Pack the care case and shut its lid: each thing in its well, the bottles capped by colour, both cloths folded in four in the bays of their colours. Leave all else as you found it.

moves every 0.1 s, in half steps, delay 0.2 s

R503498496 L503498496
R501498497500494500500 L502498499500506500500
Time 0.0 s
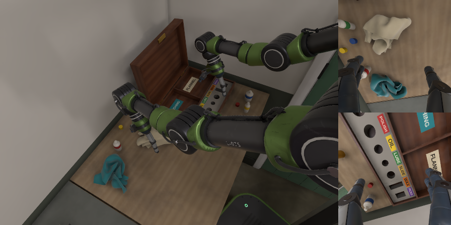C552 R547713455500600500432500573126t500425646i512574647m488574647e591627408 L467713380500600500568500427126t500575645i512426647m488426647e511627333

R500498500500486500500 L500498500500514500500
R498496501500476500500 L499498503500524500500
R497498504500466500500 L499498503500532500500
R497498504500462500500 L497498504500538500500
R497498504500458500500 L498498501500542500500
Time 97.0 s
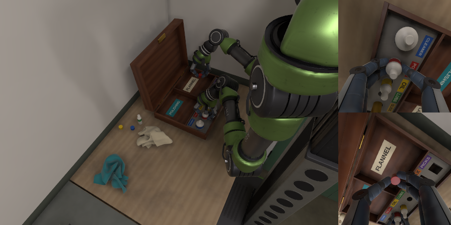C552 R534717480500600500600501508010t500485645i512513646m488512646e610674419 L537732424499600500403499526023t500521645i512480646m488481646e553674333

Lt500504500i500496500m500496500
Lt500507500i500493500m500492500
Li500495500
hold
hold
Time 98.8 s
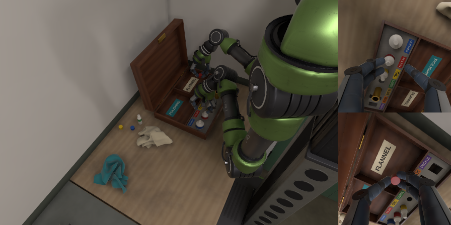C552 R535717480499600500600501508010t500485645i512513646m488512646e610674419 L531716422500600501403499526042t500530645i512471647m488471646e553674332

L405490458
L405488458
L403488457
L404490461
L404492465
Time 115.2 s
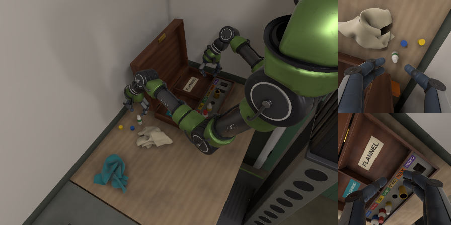C552 R547715479500600499598500517034t500474645i512525646m488525647e614674413 L455718423500600500403500526042t500530645i512471647m488471646e529666353

hold
hold
hold
R500498496
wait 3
L501506497t500496500i500503500m500504500
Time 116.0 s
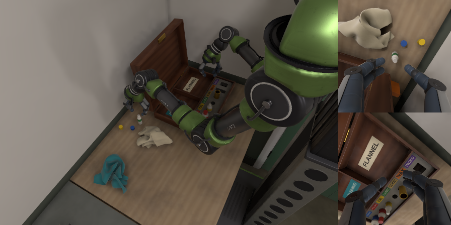C552 R547714479501600500598500517034t500474645i512525646m488525647e614674413 L455718423500600500403500526042t500530645i512471647m488471646e529666353

L499514498t500498500i500502500m500502500
L499524498t500493498i500506499m500505499
L497530499t500498500i500502500m500501500
L499536498t500493499i500505499m500505499
L498536496t500500501i500501500m500501500
L501538497t500502501i500499501m500500501
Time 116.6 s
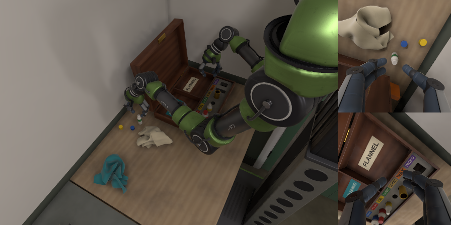C552 R547714479500600500598500517034t500474645i512525646m488525647e614674413 L455722423500600500403500526033t500525644i512476646m488475646e529666353

L501536497i500498501
L501534497
L501528497
L501522497
L500516500
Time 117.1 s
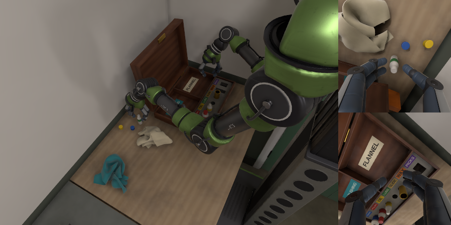C552 R547714479500600500598500517034t500474645i512525646m488525647e614674413 L455729423500600500403500526033t500526645i512476647m488475647e528666353

hold
hold
L501500497
hold
hold
hold
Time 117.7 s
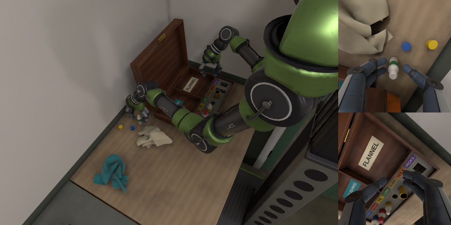C552 R547714479500600500598500517034t500474645i512525646m488525647e614674413 L454734423500600500403500526033t500526646i512476647m488475647e528666354

Lt500496500i500505500m500505500
Lt500495500i500506500m500506500
Lt500495500i500506500m500506500
Lt500495500i500506500m500506500
Lt500495500i500506500m500506500
Lt500495500i500506500m500506500
Lt500495500i500506500m500506500
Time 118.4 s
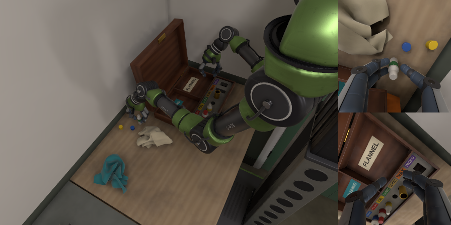C552 R547714479500600500598500517034t500474645i512525646m488525647e614674413 L454734423500600500403500526021t500520646i512482647m488482647e528666354

Lt500499500i500506500m500501500
Lt500496498i500503498m500503498
Lt500491496i500506497m500507497
Lt500488495i500508496m500509496
Lt500491496i500507497m500507497
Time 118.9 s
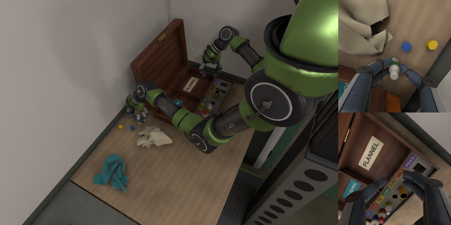C552 R547714479500600500598500517034t500474645i512525646m488525647e614674413 L454734423500600500403500526013t500517646i512487648m488486647e528666354

Lm500508497
Li500507497
Lt500491497
Li500508497
Lm500509497
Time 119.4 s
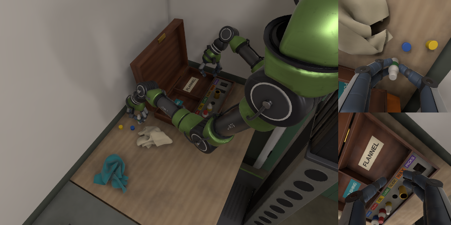C552 R547714479500600500598500517034t500474645i512525646m488525647e614674413 L454734423500600500403500526011t500515644i512487647m488486647e528666354

hold
Lt500490497
hold
Li500509497
Lt500490496m500510496
hold
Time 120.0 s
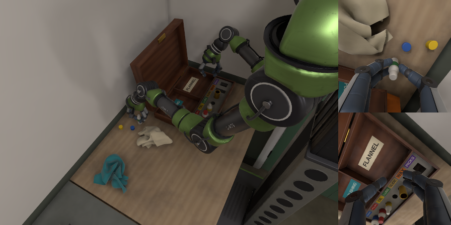C552 R547714479500600500598500517034t500474645i512525646m488525647e614674413 L454734423500600500403500526011t500515645i512488647m488486647e528666354

Lt500489496i500509496
L502494499
L503478496i500510496
L501456493m500511496
L503432487
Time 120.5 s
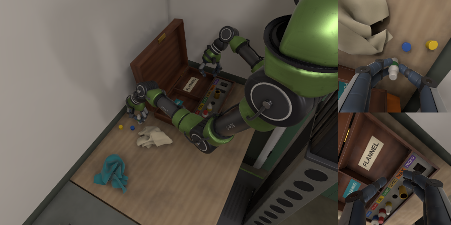C552 R547714479501600500598500517034t500474645i512525646m488525647e614674413 L454734423500600500403500526011t500515645i512488646m488487647e528666354

L505418484
L519420479500504500500
L535430471500510500500
L557450462499514498500
L572462457499518498500
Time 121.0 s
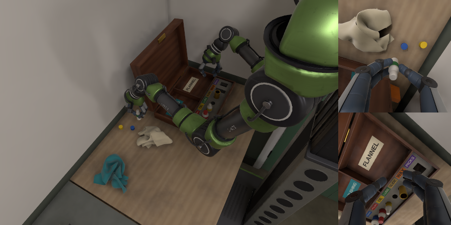C552 R547714479501600500598500517034t500474645i512525646m488525647e614674413 L455720421499600500404499526011t500515645i512488646m488487647e530667351

L584472454499520498500
L589476454500520500500
L589478460500520500500
L589480471500520500500
L588486496499522498500
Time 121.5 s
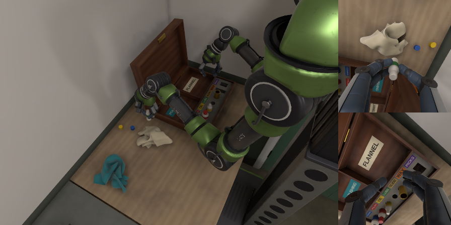C552 R547714479500600500598500517034t500474645i512525646m488525647e614674413 L471712412499600500408499539011t500515645i512488646m488487647e541672339

L586490520499524498500
L585494540499524498500
L584496552502524499500
L584498556502522499500
L582498557502522499500
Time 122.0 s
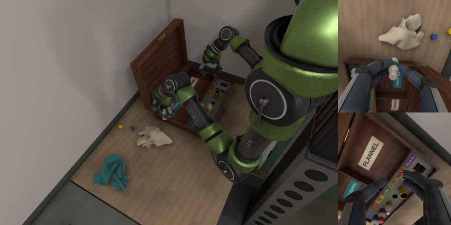C552 R547714479501600500598500517034t500474645i512525646m488525647e614674413 L488709411499600500415500552011t500515645i512488646m488487647e549674331

L583498559499524498500
L583498559499524498500
L585496558502524499500
L586496556502522499500
L587496553502520499500
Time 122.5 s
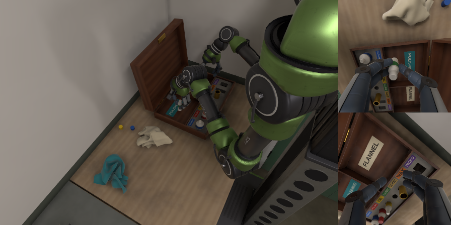C552 R547714479501600500598500517034t500474645i512525646m488525647e614674413 L507709425500600500426500567011t500515645i512488646m488487647e550673334

L588498550499520498500
L589500547499518498500
L589500545499516498500
L590502542499514498500
L589506540498514496500
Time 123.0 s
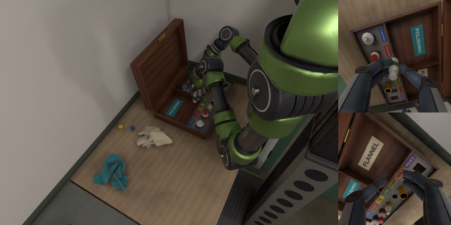C552 R547714479501600500598500517034t500474645i512525646m488525647e614674413 L524708435500600500437500577011t500515645i512488646m488487647e551673340

L580520536500512496500
L567534527501510497500
L548550516
L532556506
L521552501
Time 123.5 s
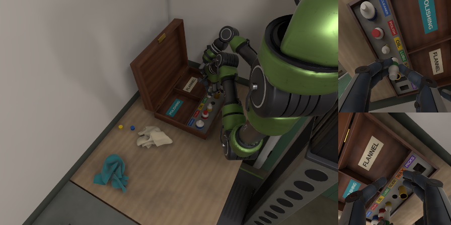C552 R547714479500600500598500517034t500474645i512525646m488525647e614674413 L545712445501600499446502584011t500515645i512488646m488487647e553672346

L512542496
L507526496
hold
hold
hold
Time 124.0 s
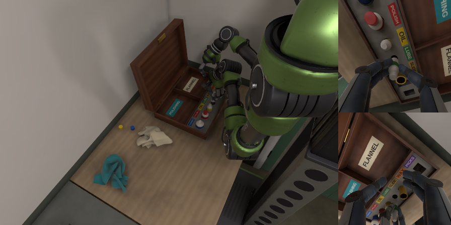C552 R547714479500600500598500517034t500474645i512525646m488525647e614674413 L549722446501600499447502584011t500515645i512488646m488487647e554672346

hold
hold
hold
hold
L498498496
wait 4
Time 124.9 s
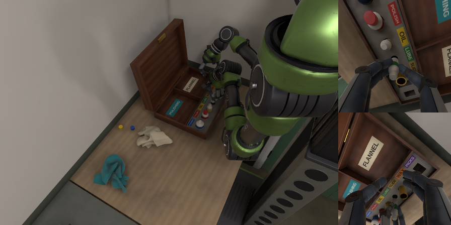C552 R547714479500600500598500517034t500474645i512525646m488525647e614674413 L549722446501600499447502584011t500515645i512488646m488487647e554672346

L501502497
L501506497
L503510496
L504510498
L502510499
L502510499
L501510497
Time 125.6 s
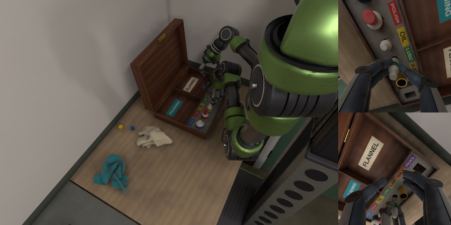C552 R547714479500600500598500517034t500474645i512525646m488525647e614674413 L549724446501600499447502584011t500515645i512488646m488487647e554672346

L501510497
L500510496
L500510496
L501510497
L501510497
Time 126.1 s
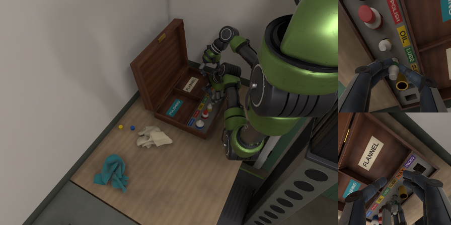C552 R547714479500600500598500517034t500474645i512525646m488525647e614674413 L549726446501600499447502585011t500515645i512488646m488487647e554672346

L501510497
L501510497
L501510497
L501510497
L499510498
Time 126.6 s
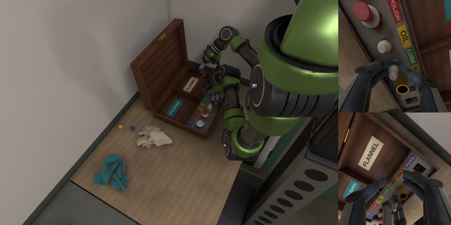C552 R547714479500600500598500517034t500474645i512525646m488525647e614674413 L549729446501600499447502585011t500515645i512488646m488487647e554672345

L499510498
L501510497
L500510496
hold
hold
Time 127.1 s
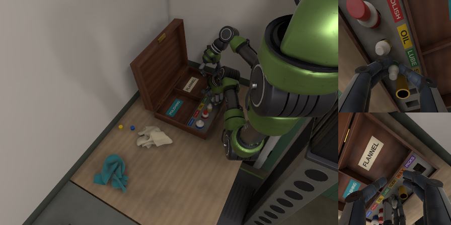C552 R547714479500600500598500517034t500474645i512525646m488525647e614674413 L549731446501600499447502584011t500515645i512488646m488487647e554672346

L500502496
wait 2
Lt500494498i500505498m500506498
Lt500501500i500500501m500501500
Lt500502500i500498500m500498500
Lt500502500i500497500m500497500
